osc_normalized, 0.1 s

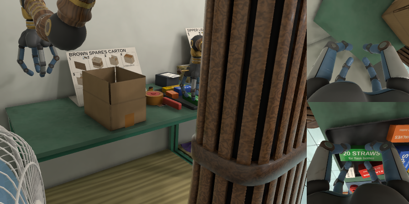R 503 -434 846, 0 0 -100, 54 -84 0, 71, tips 0 -44 179, 44 -1 179, -1 46 179, -46 1 179. L 744 292 1034, 7 -2 -100, -9 -100 1, 50, tips 0 35 179, 35 0 179, 0 -35 179, -35 0 179. Base. Camera -439 622 1296, 73 -59 -33, -63 -78 1

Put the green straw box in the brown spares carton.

[0.000, 0.000, 0.000, 0.000, 0.000, 0.000, 0.49, 0.000, 0.000, 0.000, 0.000, 0.000, 0.000, 0.000, 0.000, 0.000, 0.000, 0.000, 0.000, 0.000, 0.000, 0.000, 0.000, 0.000, 0.000, 0.48, 0.000, 0.000, 0.000, 0.000, 0.000, 0.000, 0.000, 0.000, 0.000, 0.000, 0.000, 0.000, 0.000, 0.000, 0.000]
